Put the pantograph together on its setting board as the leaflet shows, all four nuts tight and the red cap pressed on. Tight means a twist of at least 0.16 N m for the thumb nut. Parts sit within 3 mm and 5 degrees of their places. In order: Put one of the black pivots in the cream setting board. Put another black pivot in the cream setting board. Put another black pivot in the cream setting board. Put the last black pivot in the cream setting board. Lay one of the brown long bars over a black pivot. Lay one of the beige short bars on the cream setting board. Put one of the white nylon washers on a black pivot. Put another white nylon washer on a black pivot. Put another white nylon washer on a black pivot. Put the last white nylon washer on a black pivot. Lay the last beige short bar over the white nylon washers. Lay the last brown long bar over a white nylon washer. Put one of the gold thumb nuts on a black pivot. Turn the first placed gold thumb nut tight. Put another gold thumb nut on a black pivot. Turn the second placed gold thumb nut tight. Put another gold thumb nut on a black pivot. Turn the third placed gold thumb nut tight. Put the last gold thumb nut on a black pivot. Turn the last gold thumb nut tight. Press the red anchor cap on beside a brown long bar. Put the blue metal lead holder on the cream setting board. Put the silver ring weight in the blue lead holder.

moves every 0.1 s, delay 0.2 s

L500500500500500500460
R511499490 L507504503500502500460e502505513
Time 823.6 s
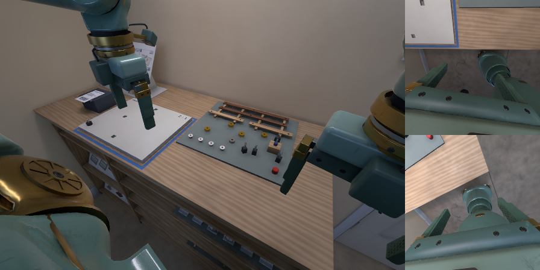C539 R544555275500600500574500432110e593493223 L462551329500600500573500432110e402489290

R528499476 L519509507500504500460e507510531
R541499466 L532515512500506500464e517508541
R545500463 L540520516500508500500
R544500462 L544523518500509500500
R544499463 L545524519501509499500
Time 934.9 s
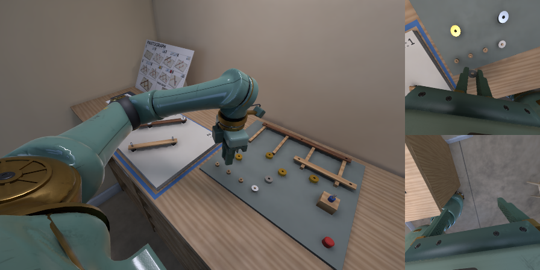C539 R636555200500600500574500432110e607529140 L516593335501600500523500403018e446558343

L444500520e443486481
L444500520
L445500520
L445500520
L445499519
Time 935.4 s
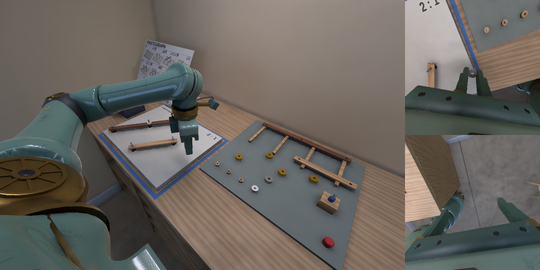C539 R636555200500600500574500432110e607529140 L486593345500600500523500403018e416552334

L446499519
L447499519
L446499519
L447500519
L456502516
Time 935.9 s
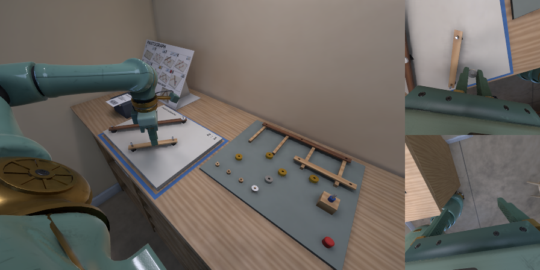C539 R636555200500600500574500432110e607529140 L457593355500600500524500403018e396530317

L468504511
L483504506
L494501502
L499500500e499504500
hold
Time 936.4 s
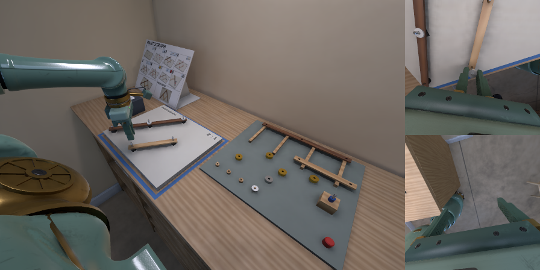C539 R636555200500600500574500432110e607529140 L437594362500600500523500403018e391523309

hold
L497506497
L494512495
L494513496
L497511499
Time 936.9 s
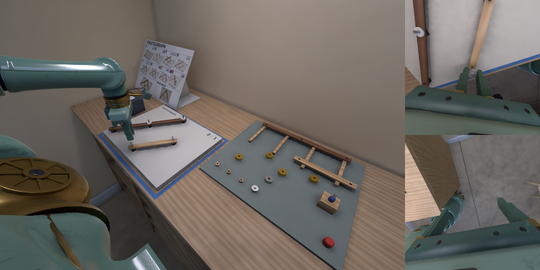C539 R636555200500600500574500432110e607529140 L436596362500600500523500403018e391523308

L500506500
hold
hold
hold
L499501500
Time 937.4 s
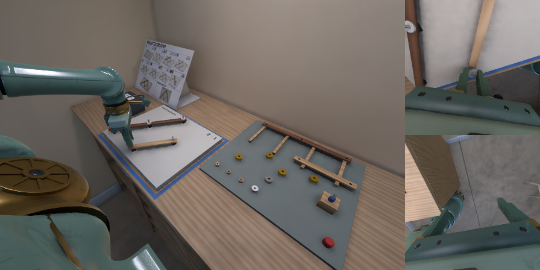C539 R636555200500600500574500432110e607529140 L435600361500600500523500403018e391524308

L499502500
L499503500
L500504499
L500505499
L500500500
hold
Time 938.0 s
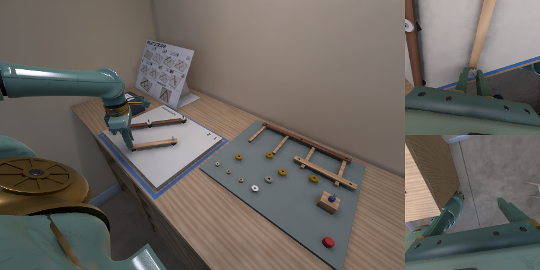C539 R636555200500600500574500432110e607529140 L435602361500600500523500403018e391524308

hold
hold
hold
hold
hold
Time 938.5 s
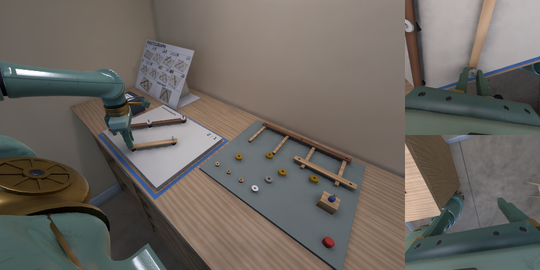C539 R636555200500600500574500432110e607529140 L435601361500600500523500403018e391524308

L500499499
hold
L500499500
L500499500
L500500500
L500502499
L500504499
L500500500
hold
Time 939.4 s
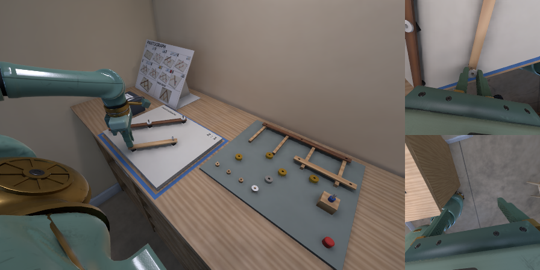C539 R636555200500600500574500432110e607529140 L435602361500600500524500403018e391524308

hold
hold
hold
hold
hold
